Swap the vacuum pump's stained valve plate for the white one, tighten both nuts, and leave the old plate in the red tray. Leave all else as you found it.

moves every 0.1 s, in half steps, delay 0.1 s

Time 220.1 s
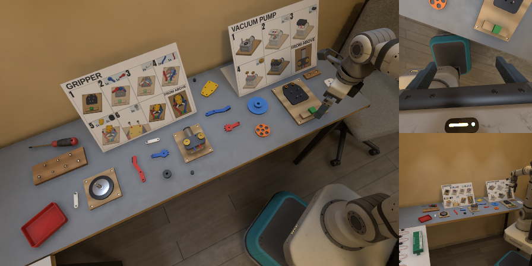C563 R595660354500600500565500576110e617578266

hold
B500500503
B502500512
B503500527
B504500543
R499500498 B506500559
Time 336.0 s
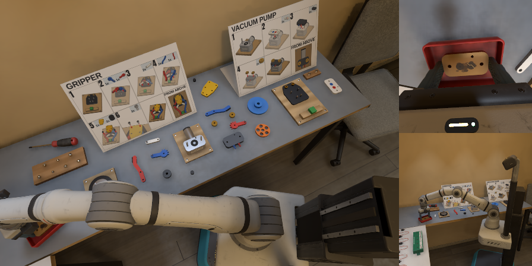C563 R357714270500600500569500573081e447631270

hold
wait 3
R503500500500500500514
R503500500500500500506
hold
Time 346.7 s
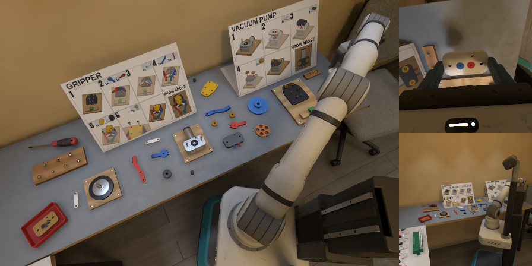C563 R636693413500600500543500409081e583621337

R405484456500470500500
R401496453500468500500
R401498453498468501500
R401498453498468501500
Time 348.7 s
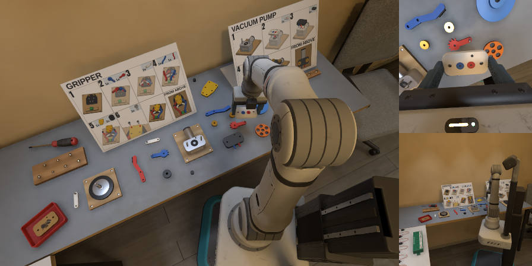C563 R533688364501600500600499505081e535579285

R402498455500468503500
R401498456500470503500
R400498455498472501500
R400498455498476501500
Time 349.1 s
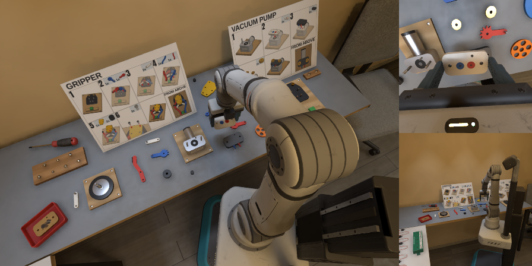C563 R512688354501600500596499528081e533578279

R405498458500482503500
R416502463500488503500
R430508469
R455516483
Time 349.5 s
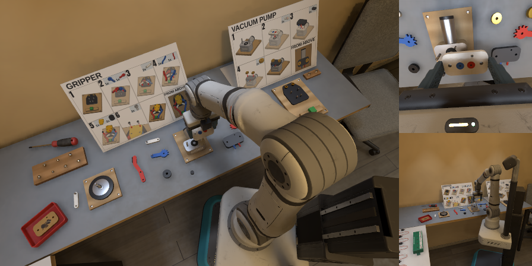C563 R493688344501600500591499542081e532578277

R478520494
R492514499500500500500
hold
R500500500
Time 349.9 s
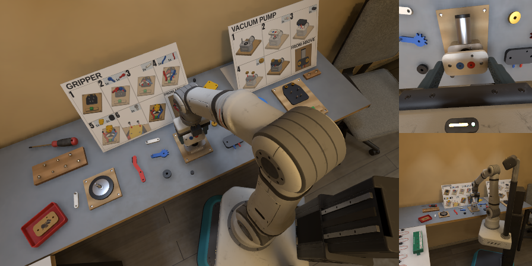C563 R486691342500600500591500542081e529579279

hold
hold
R500502500
R502506499
R502510499
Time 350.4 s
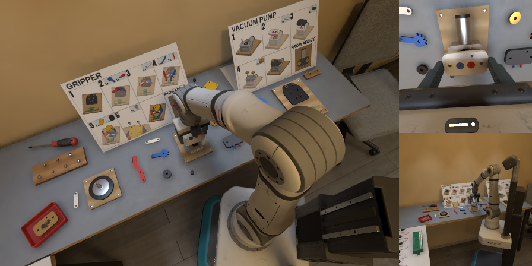C563 R486692342500600500591500543081e529579279

R502510499
R500510500
R500508500
R500506500
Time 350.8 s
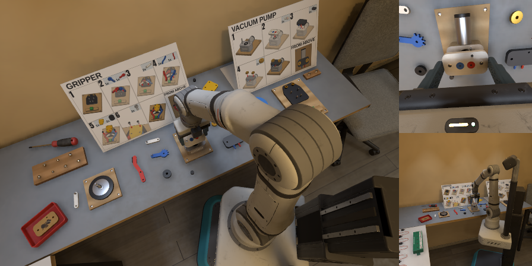C563 R487694342500600500591500543081e528579280

R501506502
R501508502
R500510500
R500510500
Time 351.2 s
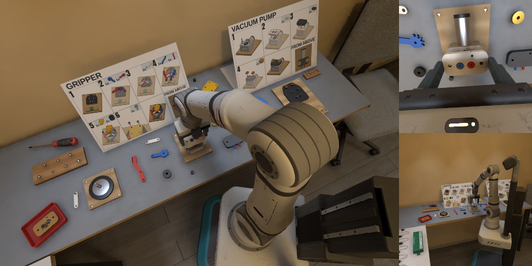C563 R487695342500600500591500542081e528579281

R500510500
R500510500
R500514500
R500518500
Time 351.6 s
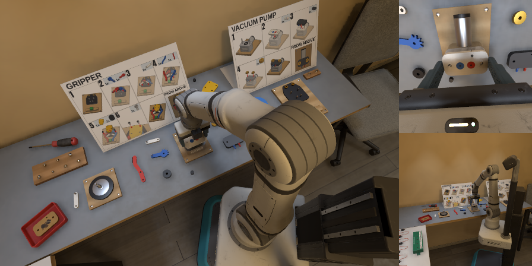C563 R487697342500600500591500542081e527579282

R500522500
R498500501
hold
hold
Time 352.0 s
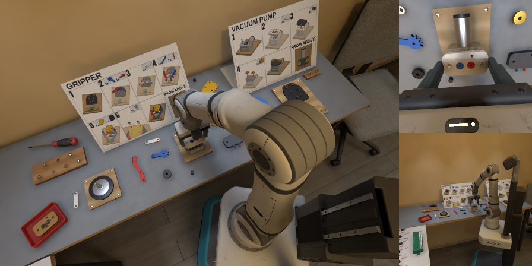C563 R487697342501600500590499543082e527579283

hold
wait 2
R500500500
R502500499
R503502498
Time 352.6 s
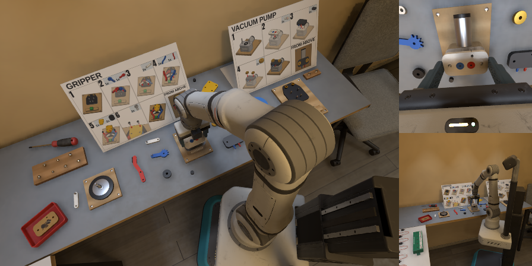C563 R487697342500600500591500542081e527579282

hold
R500502497
R502502496
R502506499
R500510500
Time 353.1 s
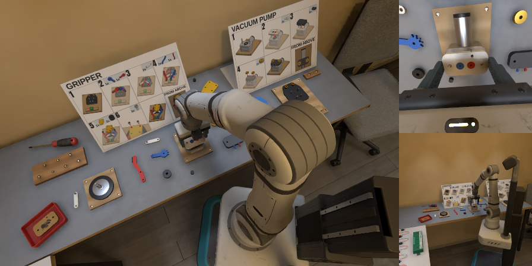C563 R487697341500600500591500542081e527579282

R500512500
R500510500
R500510500
R500510500
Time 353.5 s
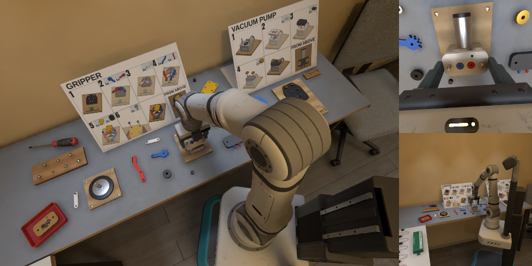C563 R487700341500600500591500543081e526579284

R500510500
R500510500
R500508500
R502506499
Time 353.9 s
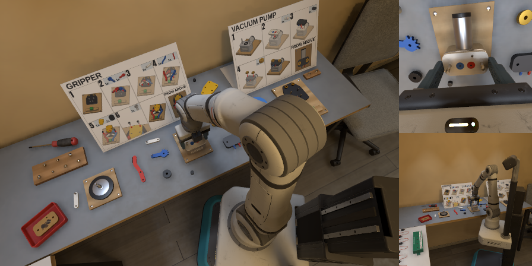C563 R487702342500600500591500543081e525580285

R502504499
hold
hold
R500500500500500500500
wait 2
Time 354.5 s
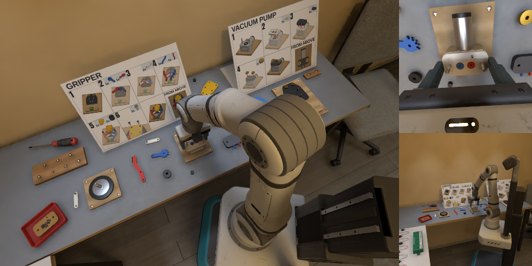C563 R487702341499600500591500542081e525580285

hold
R500500500500500500514
R500500500500500500511
hold
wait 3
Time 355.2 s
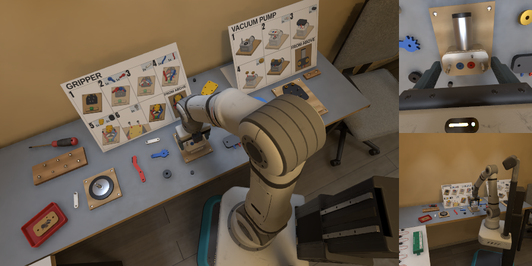C563 R487702341499600500591500542092e525580285

R500494500
R500482500499500498500
R503470500
R503458500
R512456503500500500506
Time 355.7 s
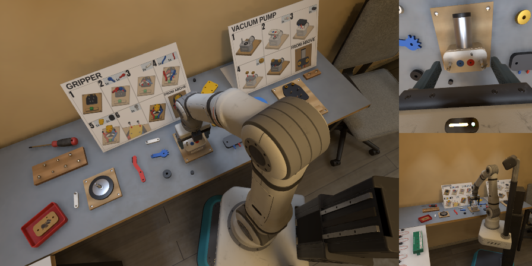C563 R487699342500600500591500543092e526579283

R535468507
R561484512
R583494516
R596498516
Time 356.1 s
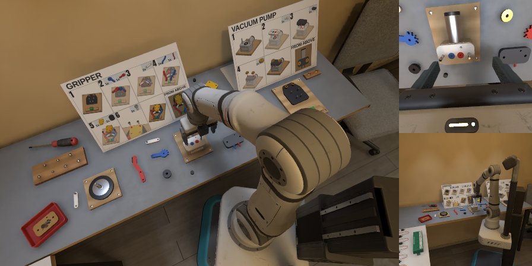C563 R494692343500600500590500543098e531578278

R600500518
R599506519
R590518518
R573534515
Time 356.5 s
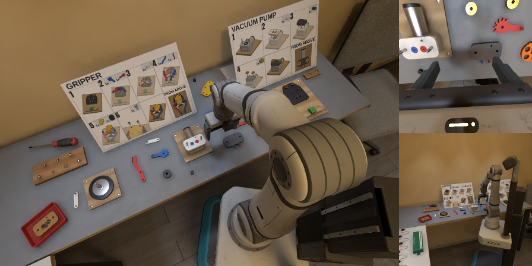C563 R514692347499600500591501542098e534578275

R547548510
R525552504
R511542502
R503528500
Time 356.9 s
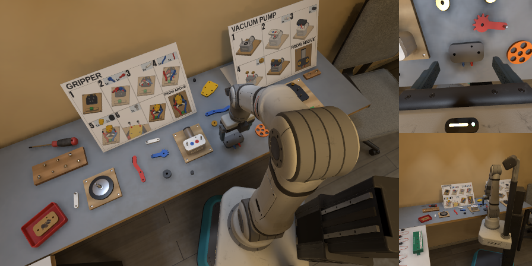C563 R525701349500600499591501543098e534579282

hold
hold
hold
R498514501500500500497
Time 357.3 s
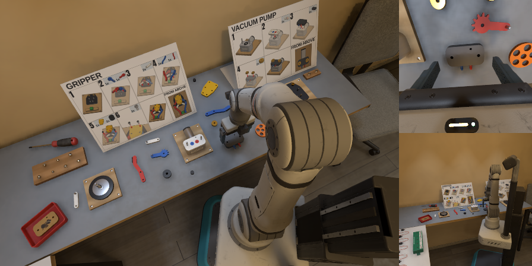C563 R526705349500600500591500543098e534579285

R498528501
R498536501
R498536501
R498532501
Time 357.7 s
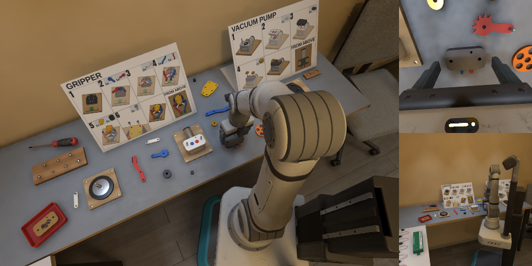C563 R526710350500600500591500543095e533580290

R498522501
R499512498
hold
R500500500
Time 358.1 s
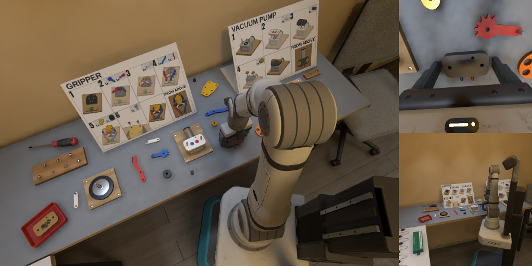C563 R525715350500600500591500543095e532581295

R500498500500500500477
hold
hold
hold
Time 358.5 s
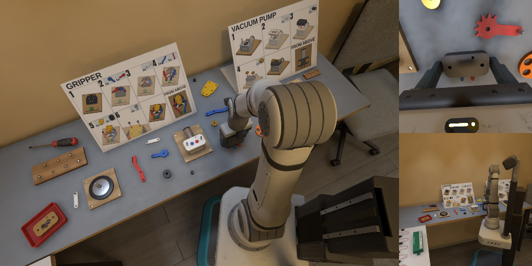C563 R525715349500600500591500542084e532581295

R501498502
R501486502
R500474500
R499470498
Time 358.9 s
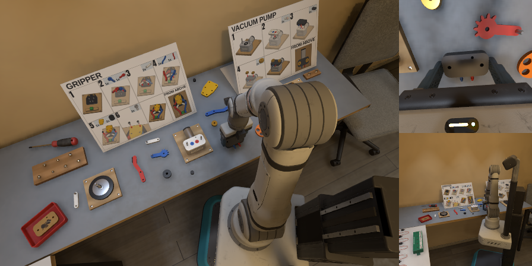C563 R525714350500600500591500543082e533581294

R500474500
R500484500
hold
hold
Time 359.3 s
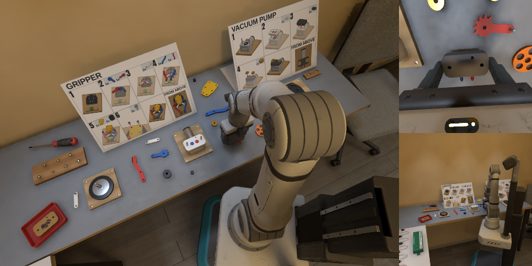C563 R525708350500600500591500543082e533580289

R500484500
R499464498
R492440499
R479424498
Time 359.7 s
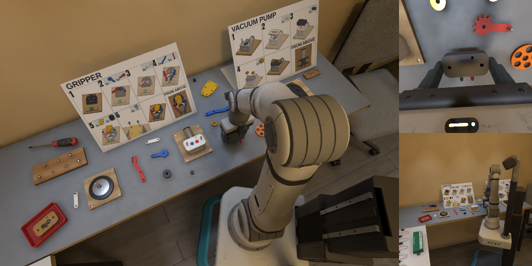C563 R525705349500600500591500542082e534579285

R458422494
R436434487
R417462484
R405484483
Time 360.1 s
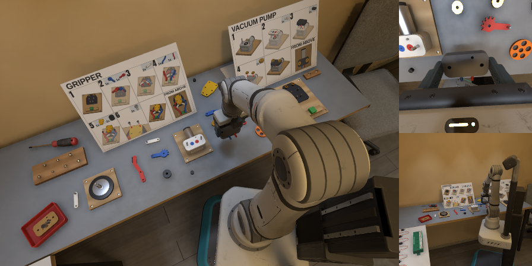C563 R519691348500600500591500542082e535578273

R401498481
R404502481
R415506483
R431510487
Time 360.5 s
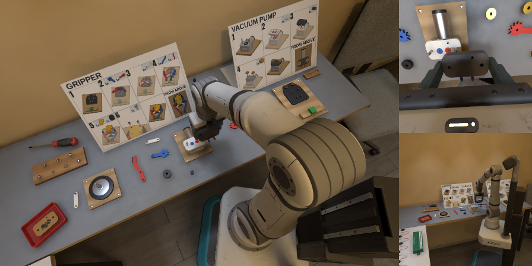C563 R497687344501600500591499543082e533578275

R457518492
R480522497
R494514499
hold
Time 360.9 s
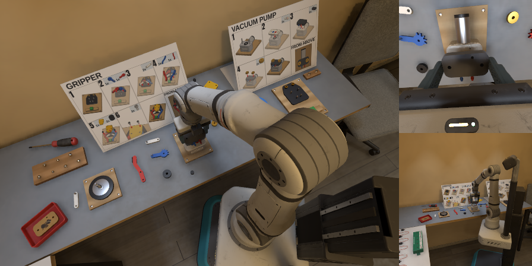C563 R487691342500600500591500543082e530578279

hold
hold
R500502500
R500504500
R500508500
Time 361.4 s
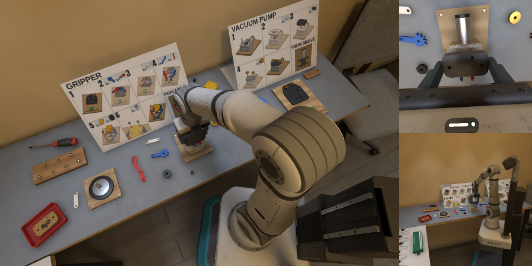C563 R487692342500600500591500542082e529579279

R500510500
R500512500
R500508500
R500506500
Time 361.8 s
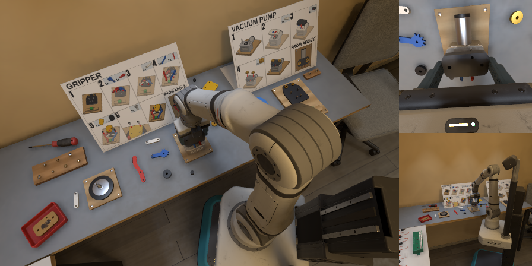C563 R487694342500600500591500543082e528579281

R500506500
R500508500
R500508500
R499508498
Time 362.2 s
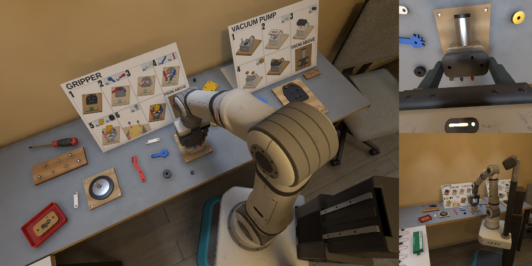C563 R487695342500600500591500543082e528579281

R500508500
R500510500
R500510500
R500508500
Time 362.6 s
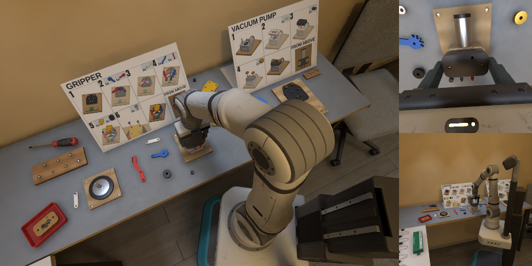C563 R487698342500600500591500542082e527579283

R500508500
R500508500
R500510500
R500508500
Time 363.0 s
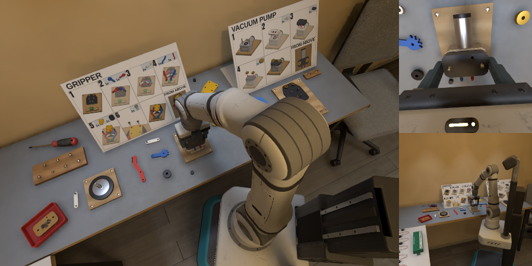C563 R487699342500600500591500542082e526579284

R500506500
R500506500
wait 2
R500500500
hold
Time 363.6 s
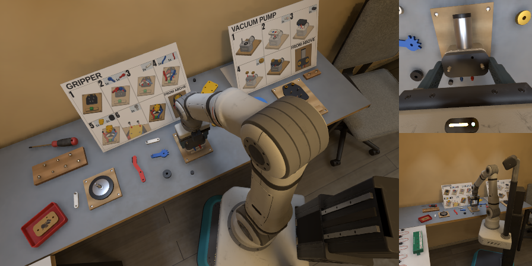C563 R487700342500600500591500542082e526579285

hold
hold
R500500500500500500514
R500500500500500500512
hold
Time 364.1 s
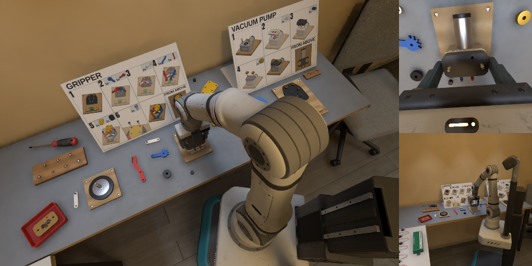C563 R487700342500600500591500543088e526579284

hold
R500496500
R498484501
R500472503500500500460
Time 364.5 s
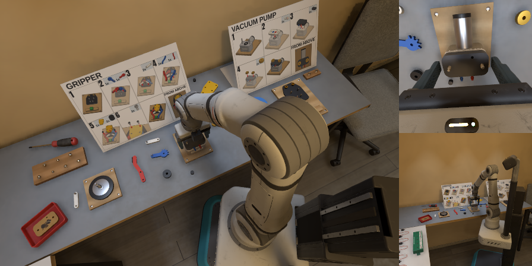C563 R487700342500600500591500543094e526579284

R506464505500500500460
R518464514500500500460
R538474534500498500466
R556488553
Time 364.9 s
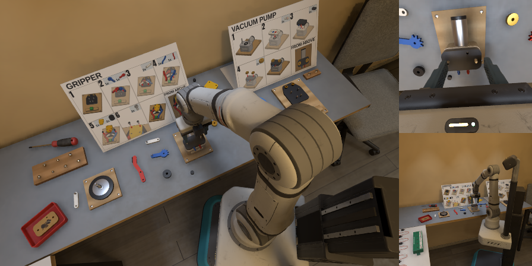C563 R489692344500600500590500543062e529579281

R567498565
R573500568502498499500
R575500569
R577500570502498499500
